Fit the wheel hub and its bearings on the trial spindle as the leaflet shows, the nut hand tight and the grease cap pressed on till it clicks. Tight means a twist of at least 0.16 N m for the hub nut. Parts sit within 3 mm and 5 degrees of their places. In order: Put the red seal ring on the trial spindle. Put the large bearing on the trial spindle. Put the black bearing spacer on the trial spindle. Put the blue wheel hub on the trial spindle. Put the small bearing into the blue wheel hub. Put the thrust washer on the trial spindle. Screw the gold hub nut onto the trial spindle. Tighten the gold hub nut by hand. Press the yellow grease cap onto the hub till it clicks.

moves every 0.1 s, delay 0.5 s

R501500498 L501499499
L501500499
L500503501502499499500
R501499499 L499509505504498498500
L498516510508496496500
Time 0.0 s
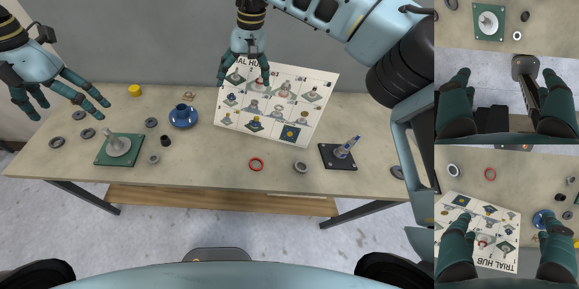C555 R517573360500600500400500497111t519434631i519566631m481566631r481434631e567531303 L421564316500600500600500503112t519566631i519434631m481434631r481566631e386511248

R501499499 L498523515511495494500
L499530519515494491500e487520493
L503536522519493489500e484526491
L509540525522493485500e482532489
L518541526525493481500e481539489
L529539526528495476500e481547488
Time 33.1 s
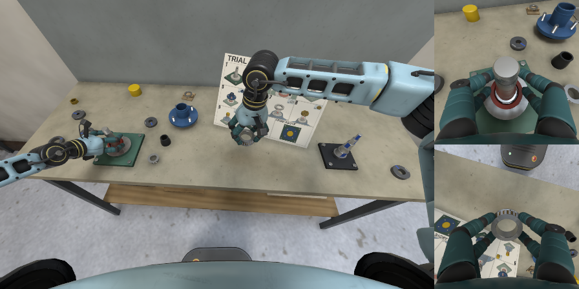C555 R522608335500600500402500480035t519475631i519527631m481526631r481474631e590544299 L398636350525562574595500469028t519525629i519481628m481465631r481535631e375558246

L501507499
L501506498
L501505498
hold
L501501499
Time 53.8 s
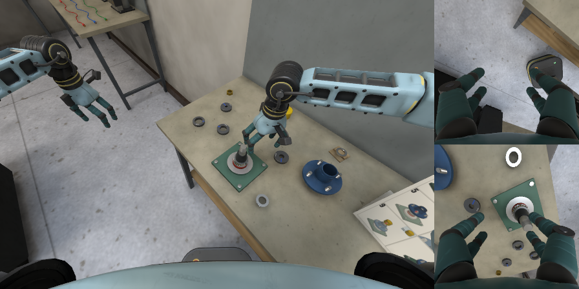C555 R537611330499600500404500471071t519456631i519543631m481543631r481457631e603544290 L398608352501600500595500469071t519544631i519457631m481456631r481544631e387546276

R570514484
R568515484
R562517486
R552518487
R538518490
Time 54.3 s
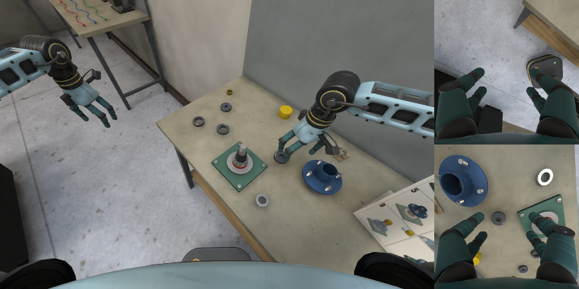C555 R564613324499600500404499471071t519456631i519544631m481543631r481457631e619547271 L398607352500600500595500469071t519544631i519457631m481456631r481544631e387546276

R525516494
R514512496
R506508498
hold
hold
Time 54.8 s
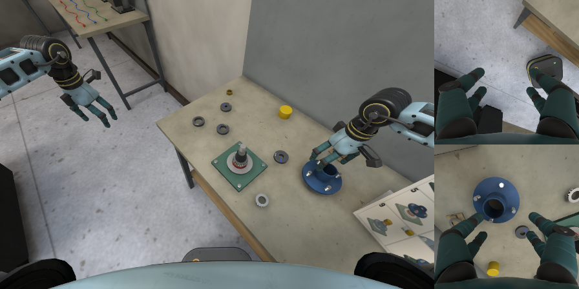C555 R589619320499600500404499471071t519456631i519544631m481543631r481457631e626550254 L398607352500600500595500469071t519544631i519457631m481456631r481544631e387546276

hold
hold
hold
hold
R499500499
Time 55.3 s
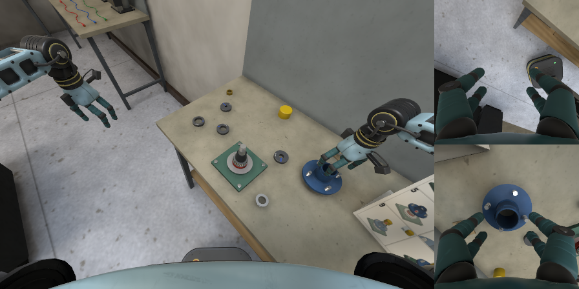C555 R596624318500600500404500471071t519456631i519544631m481543631r481457631e627551250 L398607352500600500595500469071t519544631i519457631m481456631r481544631e387546276

R498500499
hold
R499499499
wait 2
R500505499t500505500i500495500m500495500r500506500
R499511500
R499519500t500505500i500495500m500495500
R498523500t500505500i500495500m500495500r500505500
R499523500t500505500i500495500m500495500r500505500
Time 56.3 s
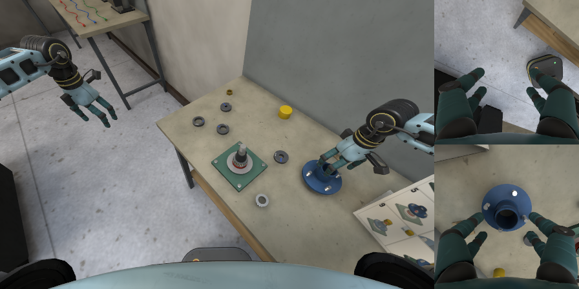C555 R595624318500600500404500471071t519456631i519544631m481543631r481457631e627551251 L398607352500600500595500469071t519544631i519457631m481456631r481544631e387546276

R499521499t500505500i500495500m500495500r500505500
R500516499t500505500i500495500m500495500r500505500
R500511498t500505500i500495500m500495500r500505500
R500505499t500505500i500495500m500495500r500505500
Rt500505500i500495500m500495500r500505500
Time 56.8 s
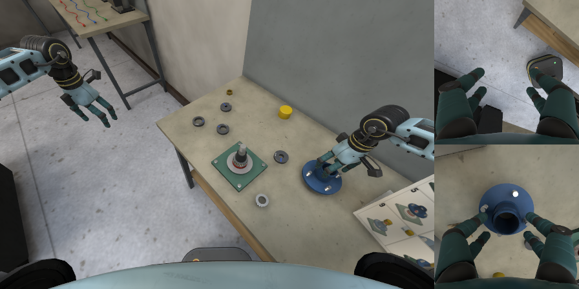C555 R595630319500600499404500471058t519463631i519538631m481538631r481463631e626551252 L398607352500600500595500469071t519544631i519457631m481456631r481544631e387546276

Rt499500500i500495500m500495500r500500501
Rt500499500i500499500m500499500r500499500
Rt500510498i500485497m500486497r500515497
Rt500521494i500472491m500472491r500530490
Rt500528490i500462483m500463483r500540482
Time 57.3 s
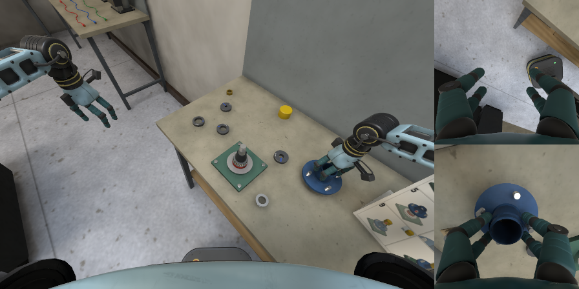C555 R595636319500600499404500471045t519470631i519531631m481531631r481469631e626552254 L398607352500600500595500469071t519544631i519457631m481456631r481544631e387546276

hold
R499498499t499525491m500464483r500537483
R499494499
R498487499m500464484
R492476501
R484464502
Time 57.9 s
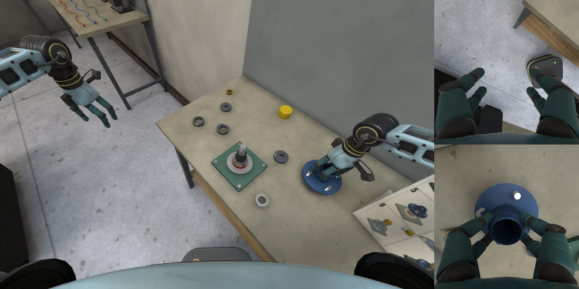C555 R595636319500600500404500471039t519473630i519528631m481527631r481473631e625552254 L398607352500600500595500469071t519544631i519457631m481456631r481544631e387546276

R470455504e498491511
R458445507e496489520
R446446510e491488530
R439449512e486485538
R435455512500501500500
R433458512
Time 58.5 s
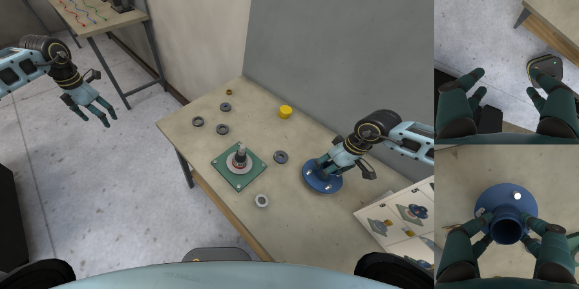C555 R593632318500600499404499471039t519473630i519528631m481527631r481473631e625552253 L397607352500600500595500469071t519544631i519457631m481456631r481544631e386545275

R432459512
R432461511
R431462512
R431464512
R431465512e454483545
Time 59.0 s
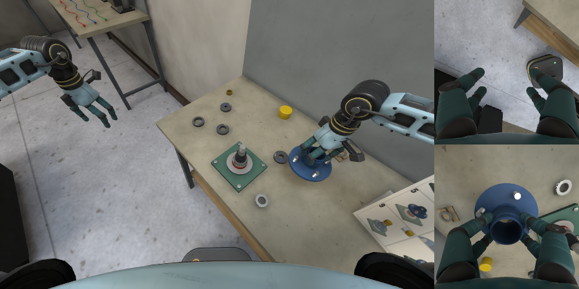C555 R574614322500600500404500471039t519473630i519528631m481527631r481473631e622548264 L398607352500600500595500469071t519544631i519457631m481456631r481544631e387545275

R432467511e449482542
R438473510e452485535
R446480508e456488528
R461490505e466494520
R475499503e477499513
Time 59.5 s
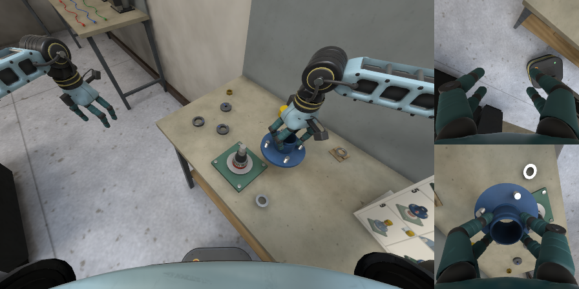C555 R548601327501600499404500472039t519473630i519528631m481527631r481473631e610541283 L398607352500600500595500469071t519544631i519457631m481456631r481544631e387545275

R488505501e488503507
R496507500e494505504
R500505499e498504502
R501502498e499502501
R500499498e498499501
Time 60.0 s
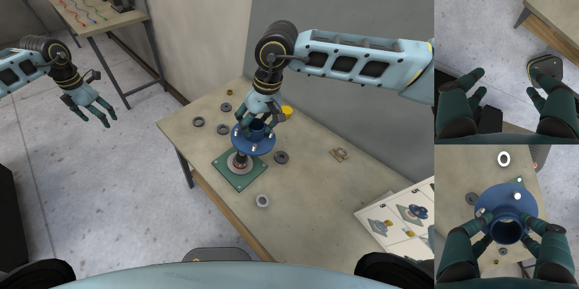C555 R525593331501600499404500472039t519473630i519528631m481527631r481473631e593536296 L398608351500600500595500469071t519544631i519457631m481456631r481544631e387545275

hold
R500495498
hold
hold
hold
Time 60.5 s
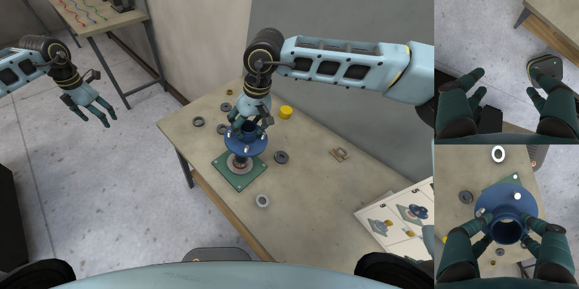C555 R521597332500600499404500472039t519473630i519528631m481527631r481473631e589538297 L398608351500600500595500469071t519544631i519457631m481456631r481544631e387545275

hold
R502494497
hold
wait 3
R500497497
R500502497
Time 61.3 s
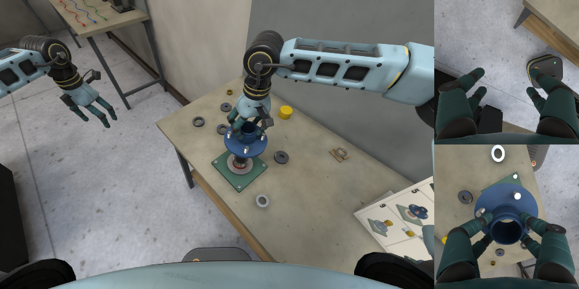C555 R521598332500600499404500472039t519473630i519528631m481527631r481473631e590538297 L398608351500600500595500469071t519544631i519457631m481456631r481544631e387545275

R500510496
R500518496
R500525496
R501529497
R501531497
R501532497
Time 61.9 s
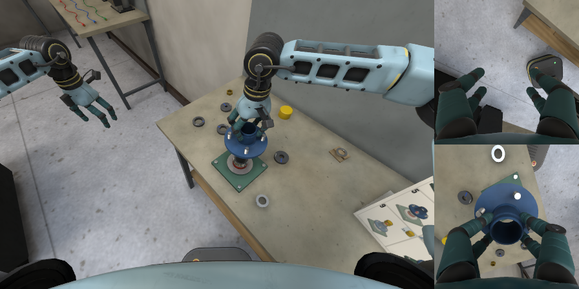C555 R521599332500600499404500472039t519473630i519528631m481527631r481473631e590538297 L398608351500600500595500469071t519544631i519457631m481456631r481544631e387545275

R501532497
R500531498
R501528498
R501523498
R501517498
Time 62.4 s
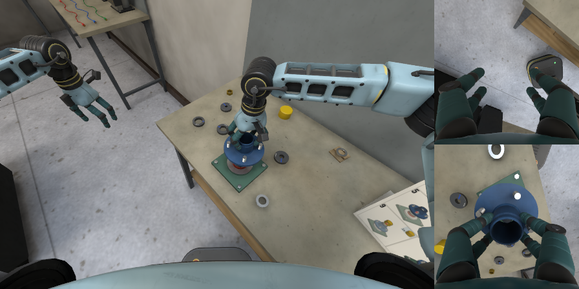C555 R521611331500600499404500472039t519473630i519528631m481527631r481473631e590543298 L398608351500600500595500469071t519544631i519457631m481456631r481544631e387545275

R501511498
R500505498
R501502498
hold
hold
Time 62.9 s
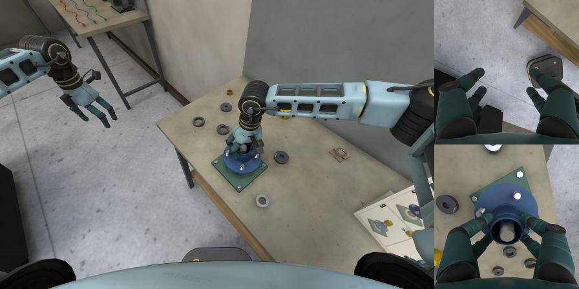C555 R521625331500600499404500472039t519473630i519528631m481527631r481473631e588549299 L398608351500600500595500469071t519544631i519457631m481456631r481544631e387545275

hold
R501502498t500519494i500471489m500471489r500529489
R501499498t500507499i500490498m500490498r500510498
R501491498t500499500i500501500m500501500r500499500
R501481497t500497500i500503500m500503500r500497500
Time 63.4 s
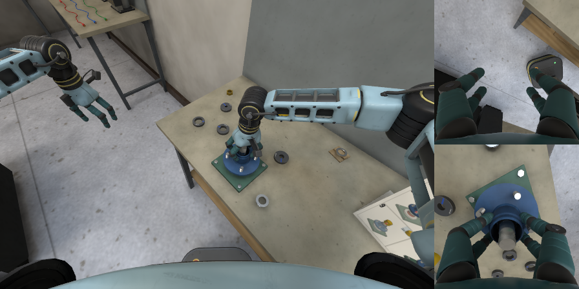C555 R521628332500600500404500472039t519473630i519528631m481527631r481473631e588551300 L398608352500600500595500469071t519544631i519457631m481456631r481544631e387545275

R502468496t500495500i500504500m500505500r500495500
R503459494500499500500t499493500i500506500m500506500r500494500e505478497
R506463487500496500500t499495501e510479494
R511473479500493500500i500503500m500503500r500497500e515485491
R516490467500490500500
R521506457500487500500
R525520449499486500500
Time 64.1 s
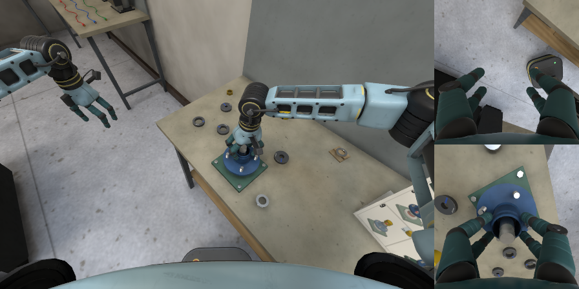C555 R521624331500600500404500472045t519469630i519531631m481531631r481469631e589549299 L398608352500600500595500469071t519544631i519457631m481456631r481544631e387546275

R526529446499486499500
R526535445499488499500
R524538447499490500500
R521538454
R517535461
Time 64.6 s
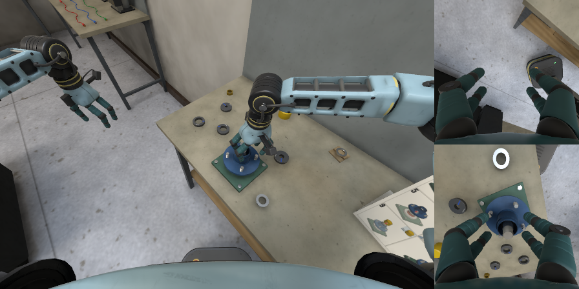C555 R526615323500600501407500463054t519464631i519535631m481535631r481465631e596544295 L398608352501600500595500469071t519544631i519457631m481456631r481544631e388546276

R513530472e508512491
R508524482e503509496
R505516490e500505499
R502509495
R501505498
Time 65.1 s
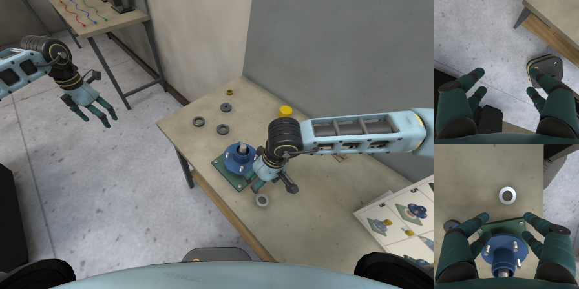C555 R535628304500600500414500449054t519464631i519535631m481535631r481465631e607550287 L398608352500600500595500469071t519544631i519457631m481456631r481544631e387546276

hold
hold
hold
hold
hold
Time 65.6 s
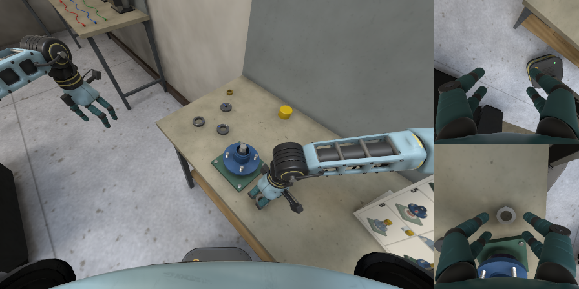C555 R539638296500600500415500448054t519464631i519535631m481535631r481465631e609554285 L398608352500600500595500469071t519544631i519457631m481456631r481544631e387546276

hold
hold
R500500500
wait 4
R501505499t500505500i500495500m500495500r500505500
R501511500
R501519500t500505500i500495500m500495500r500505500
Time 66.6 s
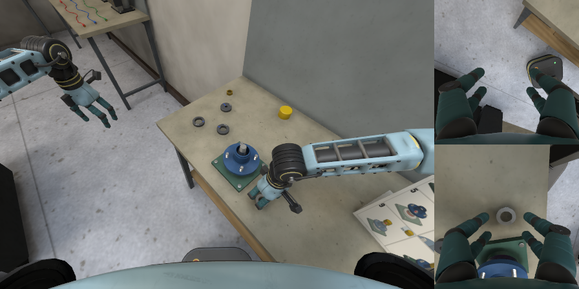C555 R539638296500600500415500448054t519464631i519535631m481535631r481465631e608554285 L398608352500600500595500469071t519544631i519457631m481456631r481544631e387546276

R500523501t500505500i500495500m500495500r500505500
R500524500t500505500i500495500m500495500r500505500
R500522500t500506500i500495500m500495500r500505500
R501516499t500506500i500495500m500495500r500505500
R501511499t500506500i500494500m500495500r500505500
Rt500506500i500494500m500495500r500505500
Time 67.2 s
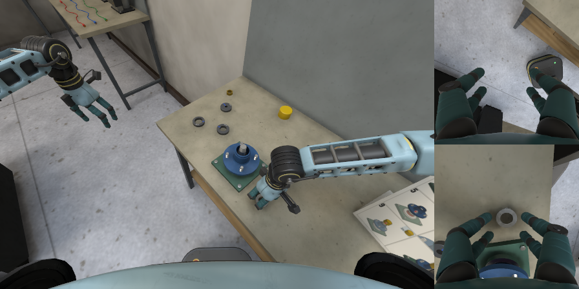C555 R539642297500600499414500448045t519469631i519531631m481531631r481469631e608556286 L398608352500600500595500469071t519544631i519457631m481456631r481544631e387546276

R500502499t500506500i500494500m500495500r500505500
Rt500503500i500494500m500495500r500505500
Rt500500499i500500499m500500499r500505500
Rt500505498i500494498m500494498r500506498
Rt500510497i500487496m500488496r500511496
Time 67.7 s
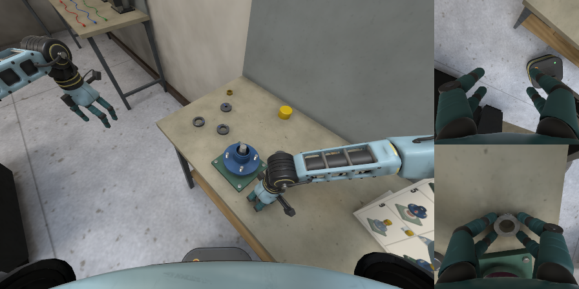C555 R539649297500600499415500448029t519478631i519524631m481524631r481476631e606559287 L398608352500600500595500469071t519544631i519457631m481456631r481544631e387546276

Ri500486496m500487496
hold
R501498499t500507498i500488496
R501494499
R500488500
R499477502e503487500
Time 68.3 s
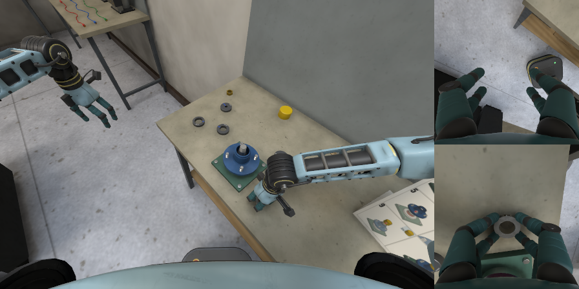C555 R538650297500600500415500448022t519482631i519520631m481521631r481480631e606560287 L398608352500600500595500469071t519544631i519457631m481456631r481544631e387546276

R497466506e502482501
R494454514t499508497r500510496
R490447522t499509497i500486495m500486496r500512496
R486444531t499510496i500484494m500485495r500514495
R482445537i500483493m500484494
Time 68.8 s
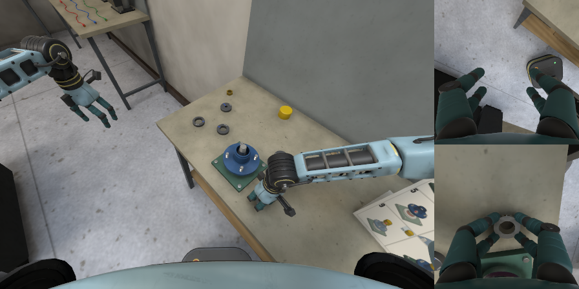C555 R539649297500600500414500448021t519482631i519520631m481520631r481481631e606559286 L398608352500600500595500469071t519544631i519457631m481456631r481544631e387546276

R479447542i500483494m500484495
R478450545i500484494
R477454547e472480520
R477460548
R479471544
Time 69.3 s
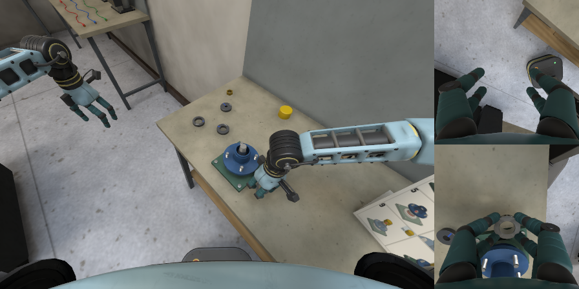C555 R536631303500600500414500448020t519483631i519519631m481520631r481481630e606551288 L398607352500600500595500469071t519544631i519457631m481456631r481544631e387546276

R482483537
R487496526
R493506516
R497511508
R500512503
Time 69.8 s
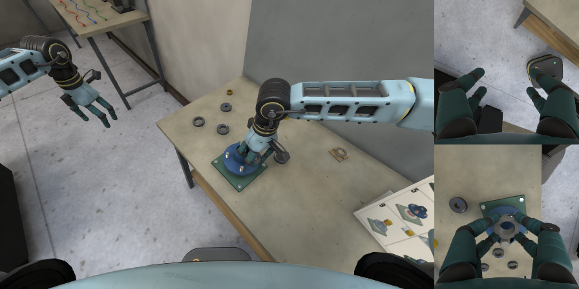C555 R527613321500600499415500448020t519483630i519519631m481520631r481481630e597543294 L398608352500600500595500469071t519544631i519457631m481456631r481544631e387546276

R501510500
R501507499
R501504499
hold
hold
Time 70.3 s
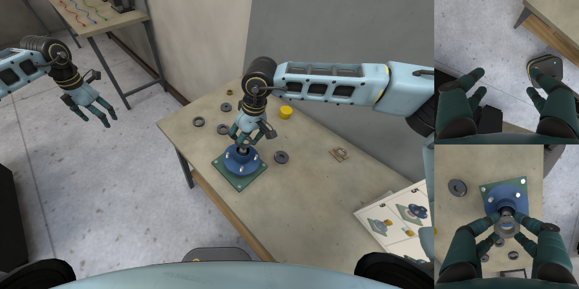C555 R522610332500600499415499448020t519483630i519519631m481520631r481481630e590543299 L398608352500600500595500469071t519544631i519457631m481456631r481544631e387546276

hold
hold
hold
R501500499
R501501499
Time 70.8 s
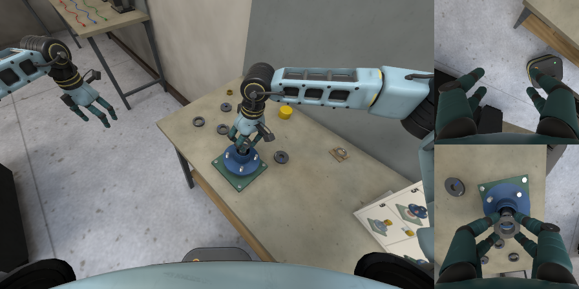C555 R521613332500600500415500448020t519483630i519519631m481520631r481481630e589544299 L398608352500600500595500469071t519544631i519457631m481456631r481544631e387546276

R501503499
R501505499
R501506499
R501506499
R501506499
R501506499
R501506499
R501506499
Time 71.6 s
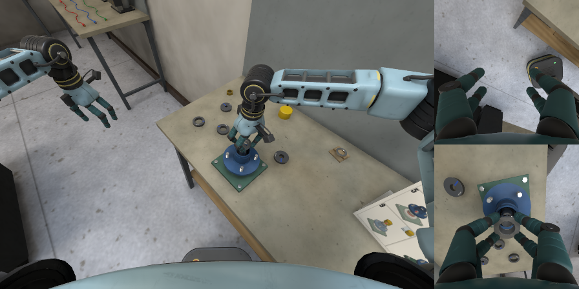C555 R521615332500600500415500448020t519483630i519519631m481520631r481481630e589545299 L398608352500600500595500469071t519544631i519457631m481456631r481544631e387546276

R501506498
R501506498
R501506498
R501506499
R501506499
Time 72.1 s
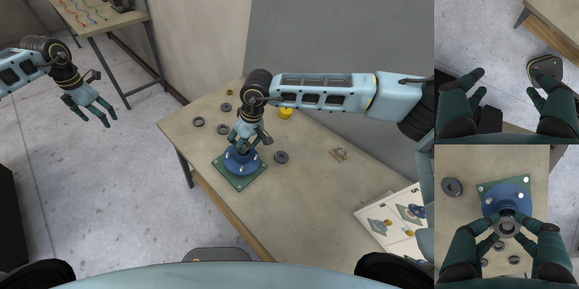C555 R521617332500600500415500448020t519483630i519519631m481520631r481481630e589546299 L398608352500600500595500469071t519544631i519457631m481456631r481544631e387546276

R501505499
R501504499
hold
R501501499
hold
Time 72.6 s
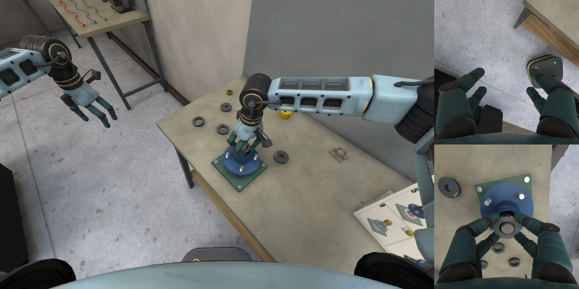C555 R522620332500600500415500448020t519483630i519519631m481520631r481481630e589547299 L398608352500600500595500469071t519544631i519457631m481456631r481544631e387546276

hold
Rt500507498i501488496m501488496r501511496
Rt500502500i500496499m500496499r500504499
Rt500499500i500501500m500501500r500499500
Rt500497500i500503500m500503500r500497500
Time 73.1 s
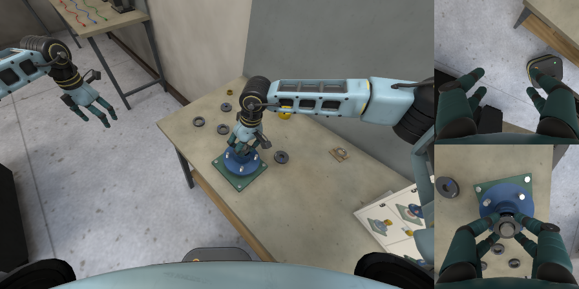C555 R522621332500600500415500448020t519483630i519519631m481520631r481481630e589548300 L398608352500600500595500469071t519544631i519457631m481456631r481544631e388546276

Rt500495500i500505500m500505500r500495500
Rt500484500i500514500m500515500r500485500
Rt499484500i500516500m500516500r500483500
Rt500490500i500510500m500509500r500490500
Rt500497500i500503500m500502500
Rr500501500
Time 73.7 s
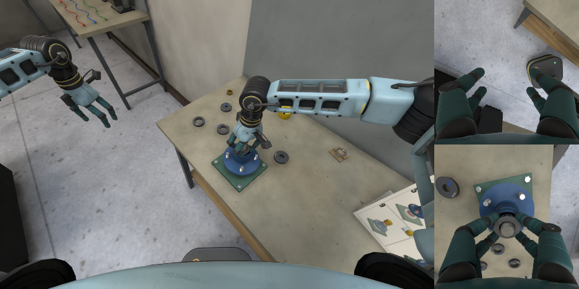C555 R521621332500600500415500448025t519480631i519522631m481523631r481479631e589548299 L398608352500600500595500469071t519544631i519457631m481456631r481544631e387546276

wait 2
R501498499
R501493499
R502486499
R507477499
R515471500
R528471502500501500500
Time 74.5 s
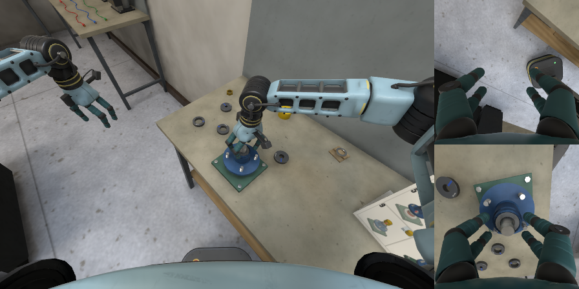C555 R521621332500600500415500448053t519465631i519535631m481535631r481465631e589548299 L398608352500600500595500469071t519544631i519457631m481456631r481544631e387546276

R540476504500502500500
R554486506500503499500e532493478
R563495507500503499500e536497473
R569502507500503499500e535500471
R571506507500503500500
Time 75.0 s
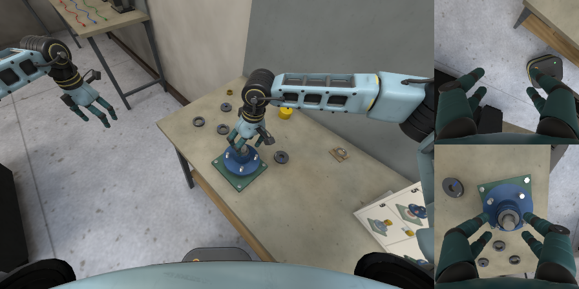C555 R523616332500600500414500448053t519465631i519535631m481535631r481466631e591545298 L398608352500600500595500469071t519544631i519457631m481456631r481544631e387546276

R571509507500504500500
R570511507500504500500
R570513507500504499500
R570514507500503499500
R570515507500503499500
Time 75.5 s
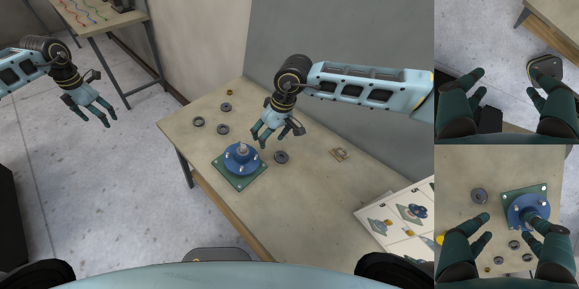C555 R543610335500600500413500451053t519465631i519535631m481535631r481466631e603543290 L398607352500600500595500469071t519544631i519457631m481456631r481544631e387545276

R570515507500503499500
R569517507500504499500e508504487
R569517507500504499500
R568519507
R568520507501503499500
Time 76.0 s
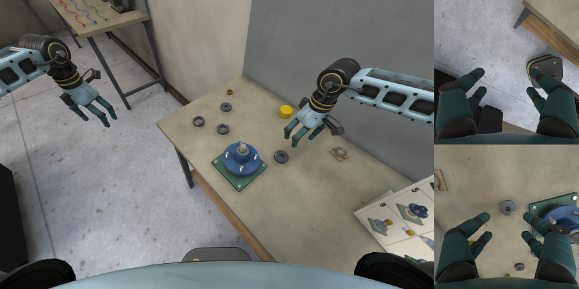C555 R570614339499600500411499455053t519465631i519535631m481535631r481466631e615546278 L398607352500600500595500469071t519544631i519457631m481456631r481544631e387545276

R567523507
R564524507501502499500
R557526506
R547526505
R534524503
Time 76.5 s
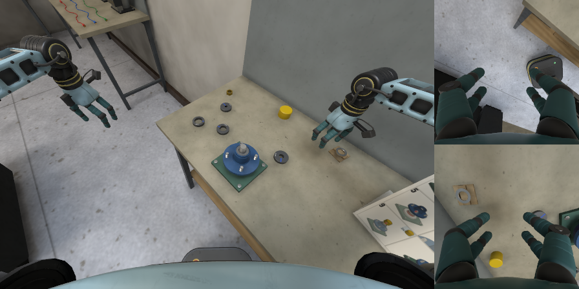C555 R597621343499600499409499459053t519465631i519535631m481535631r481466631e619548272 L398608352500600500595500469071t519544631i519457631m481456631r481544631e387546276

R521521502
R510515501
R504509501
R501504500
hold
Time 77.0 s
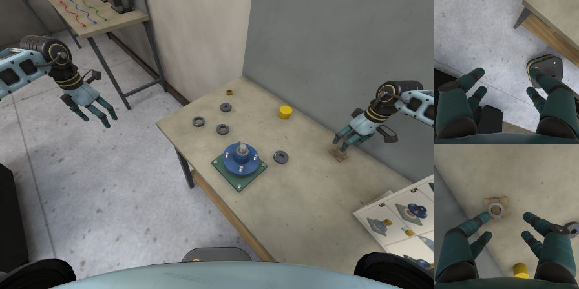C555 R621631346499600499408499461053t519465631i519535631m481535631r481466631e617553273 L398608352500600500595500469071t519544631i519457631m481456631r481544631e387546276

hold
hold
hold
hold
hold
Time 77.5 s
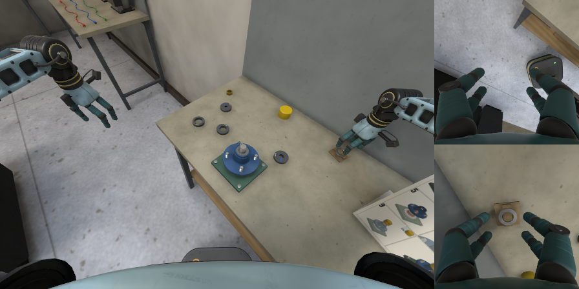C555 R627637347500600500408500461053t519465631i519535631m481535631r481466631e616555276 L398608352500600500595500469071t519544631i519457631m481456631r481544631e387546276

R498499498
hold
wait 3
R499504499500499500500t500505500i500495500m500495500r500505500
R498511500500497500500
R497518500500496500500t500505500i500495500m500495500r500505500
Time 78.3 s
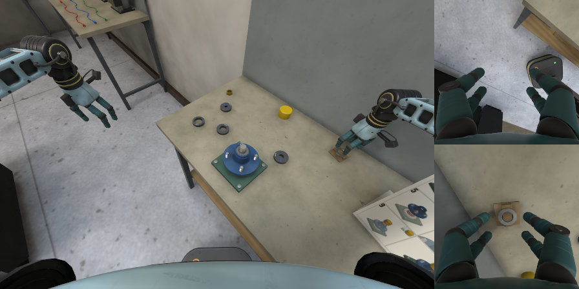C555 R627637347500600500408500461053t519465631i519535631m481535631r481466631e616555276 L398608352500600500595500469071t519544631i519457631m481456631r481544631e387546276

R497523500500495500500t500505500i500495500m500495500r500505500
R498523499500495500500t500505500i500494500m500495500r500505500
R499521499t500505500i500494500m500495500r500505500
R499515499500497500500t500505500i500494500m500494500r500505500
R500510499t500505500i500494500m500494500r500505500
Rt500505500i500494500m500494500r500505500
Rt500505500i500494500m500494500r500505500
